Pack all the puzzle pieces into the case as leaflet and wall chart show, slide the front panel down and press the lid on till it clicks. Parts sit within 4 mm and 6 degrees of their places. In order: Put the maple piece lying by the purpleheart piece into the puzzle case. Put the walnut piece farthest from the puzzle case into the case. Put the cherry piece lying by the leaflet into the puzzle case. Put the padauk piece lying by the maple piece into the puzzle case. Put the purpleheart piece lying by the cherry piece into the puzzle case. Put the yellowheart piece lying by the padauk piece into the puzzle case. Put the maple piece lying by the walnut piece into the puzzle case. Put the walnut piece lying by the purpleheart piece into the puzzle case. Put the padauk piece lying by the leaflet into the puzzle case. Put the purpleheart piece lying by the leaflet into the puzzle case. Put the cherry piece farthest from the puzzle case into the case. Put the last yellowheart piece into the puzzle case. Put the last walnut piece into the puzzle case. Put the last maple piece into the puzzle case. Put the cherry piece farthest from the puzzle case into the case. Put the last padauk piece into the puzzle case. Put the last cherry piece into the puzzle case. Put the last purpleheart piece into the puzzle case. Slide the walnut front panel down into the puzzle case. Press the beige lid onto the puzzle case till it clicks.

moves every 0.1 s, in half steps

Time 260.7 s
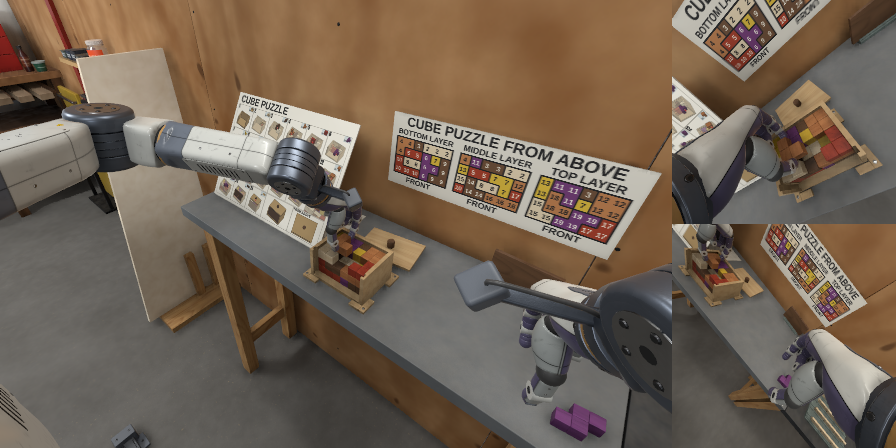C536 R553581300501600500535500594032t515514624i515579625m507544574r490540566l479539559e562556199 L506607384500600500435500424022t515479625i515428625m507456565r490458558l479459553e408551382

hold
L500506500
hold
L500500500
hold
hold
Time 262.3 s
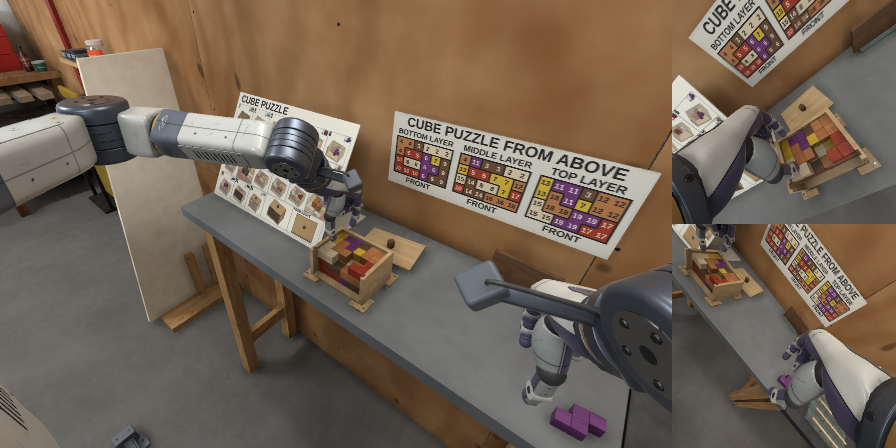C536 R553581300501600500535500594032t515514624i515579625m507544574r490540566l479539559e562556199 L506599384500600500435500424029t515484625i515423626m507456572r491460562l479461556e407548382

Lr500502503
Lr500500502l500500502
R503502501t500499500i500502500 L499498498r500500502
R518514502500502500500 L486486500m500500501l500500502
R537532504500506500500 L465472502
R555548508501510502500t500499500 L434468507e431478506
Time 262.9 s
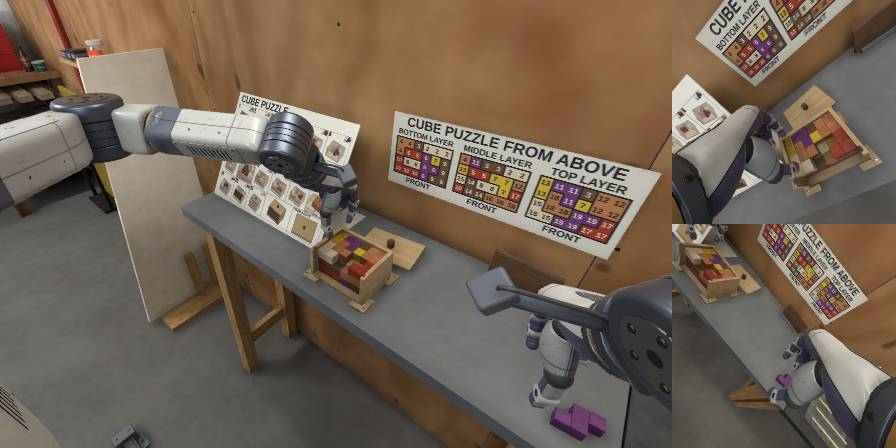C536 R557584300500600500536500593034t515513624i515581625m507544574r490540566l479539559e562557198 L502596384500600500435500424029t515484625i515423626m507457574r491460565l478461560e404547383

R566560510501514502500e495512493 L405472507
R580570513500518500500e497514502 L385474509r500500501
R585576514499520498500 L378472509500500500500
R582578513500520500500 L376474508
R580574513500520500500 L376474508
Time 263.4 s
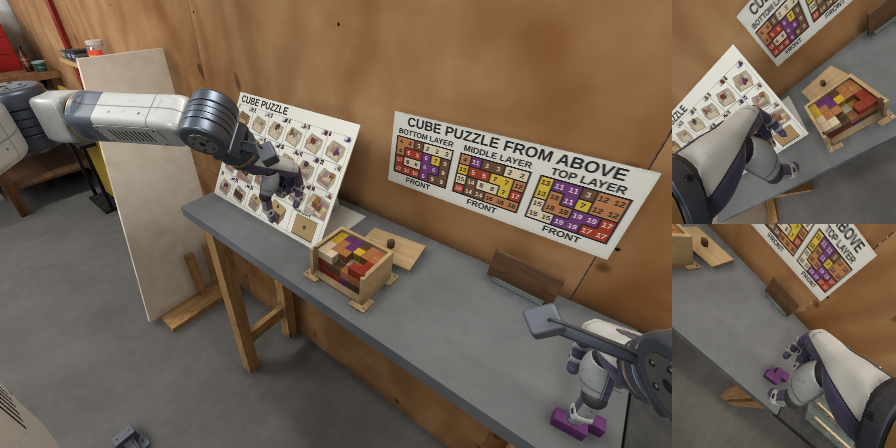C536 R577602304499600500550501586035t515513624i515581625m507544574r490540566l479539559e561562200 L474589387501600500436501423029t515484625i515423626m507457574r491460566l478461560e374542380

R565566509500516500500 L378472509
R548560506501510497500 L375472509
R525550505 L378472509
R508540502502502499500 L384474508
R501522502 L400478506
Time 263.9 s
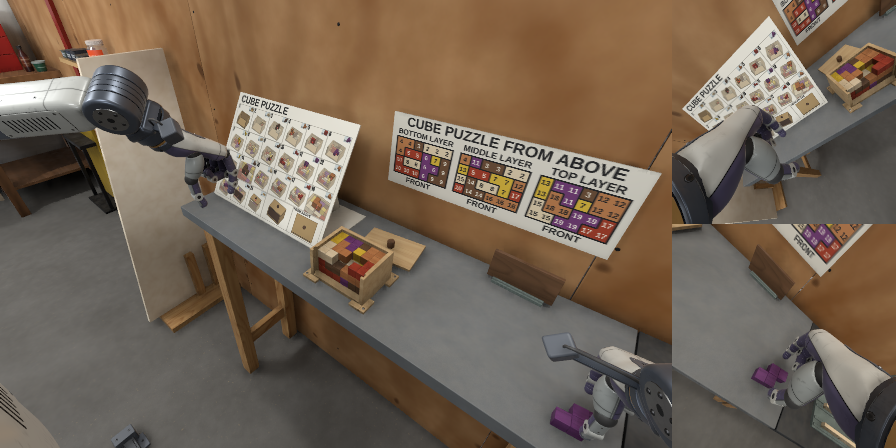C536 R588616305500600500557500582035t515513624i515581625m507544574r490540566l479539559e560568203 L442582389501600500436501424029t515484625i515423626m507457574r491460566l478461560e343541364

L417482507
L439486506
R500500500 L456490504
L477496502
hold
